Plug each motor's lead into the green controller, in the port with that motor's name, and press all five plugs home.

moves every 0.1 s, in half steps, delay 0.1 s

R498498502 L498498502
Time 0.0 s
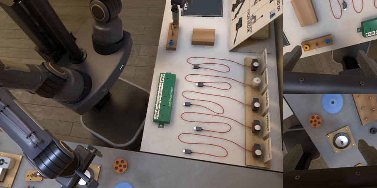C563 R428689278500600500448500415110e375603330 L516683429500600500448500415110e454601471

B503500505
B509502518
L500500500 B518504536
B526506551
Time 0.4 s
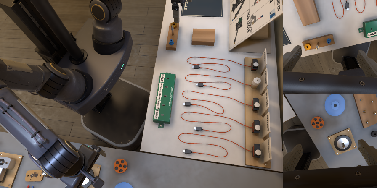C563 R434689279500600500451500413110e378603329 L517683432500600501451501413110e454601472

B533507563
R502500500 B535508569
B536509571
B533509566
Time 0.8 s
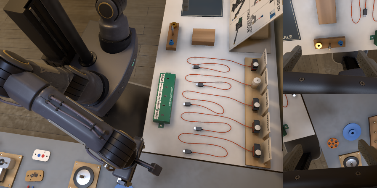C563 R471689284500600500467500406110e405603323 L525683450500600501467500406110e455601477

B529507557
B521505542
B512502524
hold
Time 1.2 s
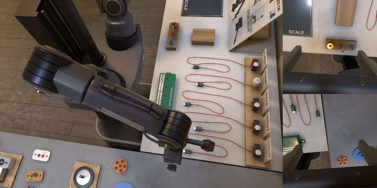C563 R500689293500600500481500402110e431603323 L529684466500600500481500402110e456601483

hold
hold
hold
hold
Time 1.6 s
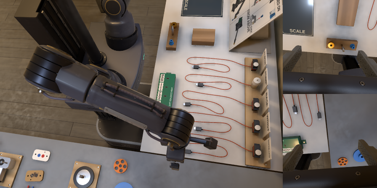C563 R501689294500600500482500402110e433603323 L529683466500600500482500402110e456601483

hold
hold
R502510518500500504492
R508522539501498510474
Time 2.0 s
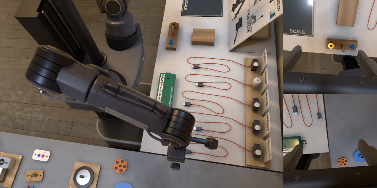C563 R501689295499600500482500402110e434603323 L529683466500600500482500402110e456601483

R517540567502498520500
R523554586503496526460
R527566604505496530464
R528568610505496532460
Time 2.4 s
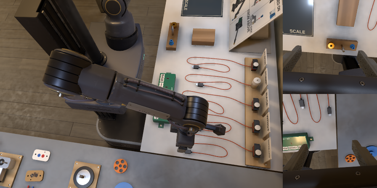C563 R505698308485599502484499401079e442605321 L529683466500600500482500402110e456601483

R530568611503498532472
R531570613503496532477
R531572613505496532500
R530570605505496532500
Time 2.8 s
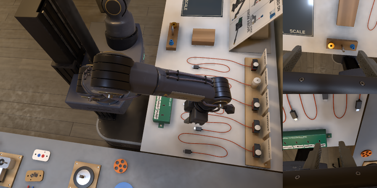C563 R511713331463593504487499401034e465613323 L529683466500600500482500402110e456601483

R527576604505498532500
R525582596505498530500
R518584574505498528500
R514582551505496524500
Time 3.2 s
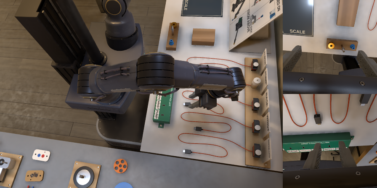C563 R517729351443582506489499401034e489629331 L529683466500600500482500402110e456601483

R505566524504498516500
R501548510503498510500
R498522500500500504500
hold
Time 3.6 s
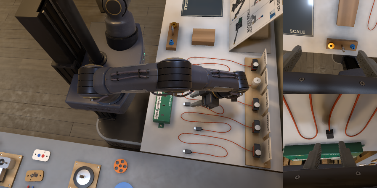C563 R519741356433574506490500400034e501646336 L529683466500600500482500402110e455601483

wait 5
R498498498
hold
hold
hold
R490506501500500500493
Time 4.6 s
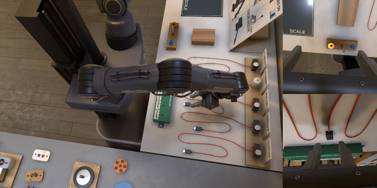C563 R519741356434575506490500400034e501645336 L529683466500600500482500402110e456601483

R482514500500500500492
R478524500
R480530500502498500500
R486526500
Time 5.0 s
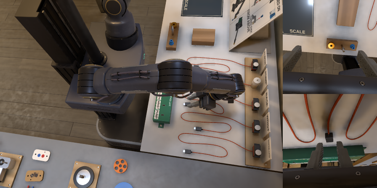C563 R516745356434574506490500400026e501646335 L529683466500600500482500402110e456601483

R492518499500500500500
hold
R498502500
hold
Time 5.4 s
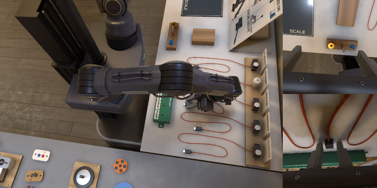C563 R514748356433574506491500400026e502648335 L529683466500600500482500402110e456601483

R498498500500500500474
hold
hold
hold
hold
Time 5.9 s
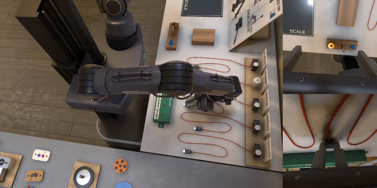C563 R514748356433574506491500400015e502648335 L529683466500600500482500402110e456601483

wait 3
R498490498505494493500
R498476498512486485500
R498458498521478474500
R496448502526472465500
R492440505530468461500
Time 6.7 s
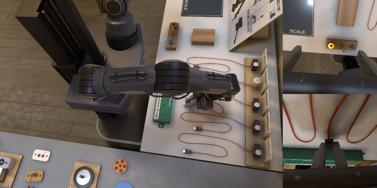C563 R514743356443582508503511401015e495637330 L529683466500600500482500402110e456601483

R489442509528466463500
R484444518530466461500
R480452522528470463500
R480462522523476469500
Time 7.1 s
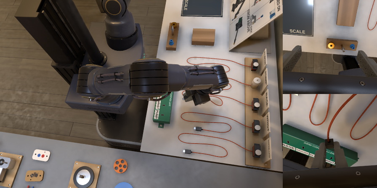C563 R512733358462592513528525407015e483626325 L529683466500600500482500402110e456601483

R486476518518482480500
R491490509509490491500
R496496502
hold
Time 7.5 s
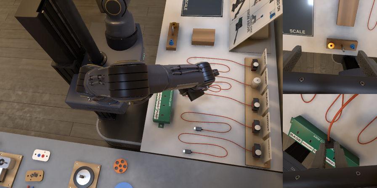C563 R510727362475595521544530416015e474620321 L529683466500600500482500402110e456601483

hold
hold
R491494509507494491500
R484490518514486482500
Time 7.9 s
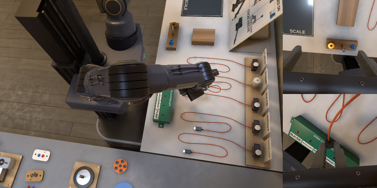C563 R510727362475595521545530416015e474620321 L529683466500600500482500402110e456601483

R473486531521476472500
R466488542528470463500
R463494548532466460500
R463500550532466458500e461508454
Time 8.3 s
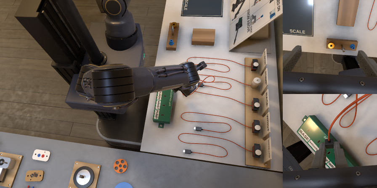C563 R504725369491594533565531431015e465616317 L529683466500600500482500402110e456601483

R465506550532464458500
R467510548532466460500
R467520548532466460500
R471526545532466460500
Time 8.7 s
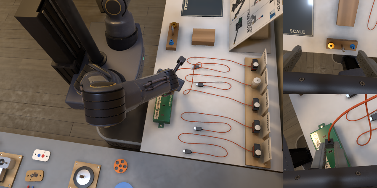C563 R498727379506585553587521456015e460620307 L529683466500600500482500402110e456601483

R480532538530468462500
R489534527527472467500
R494530517517480476500
R499520510512488483500
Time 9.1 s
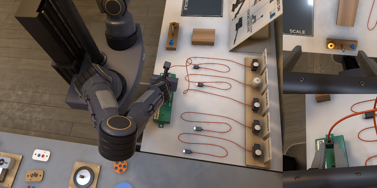C563 R494734386512570570598505478015e463639292 L529683466500600500482500402110e456601483

R498512504
hold
R498500500
hold
